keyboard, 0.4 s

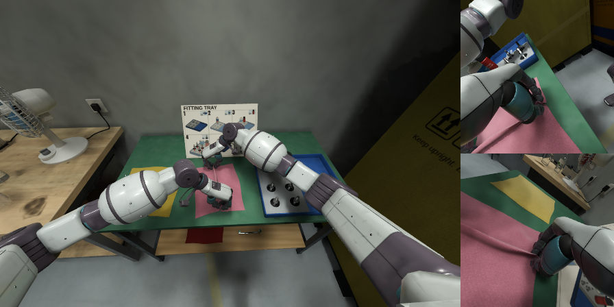R -99 661 546, -1 100 0, -100 -1 -4, 0, tips 24 41 151, 32 64 152, 8 56 152. L -39 660 317, 2 100 0, -100 2 -5, 0, tips 24 -41 151, 33 -66 152, 9 -55 151. Base. Head -3 46. Camera 680, 0 72 70, 100 0 0

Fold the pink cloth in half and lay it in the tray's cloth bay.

R> d3 r23 w1 thumb 0 1 -1 index 0 -2 0 L> a5 r22 s1 thumb 0 -1 -1 index -1 2 0
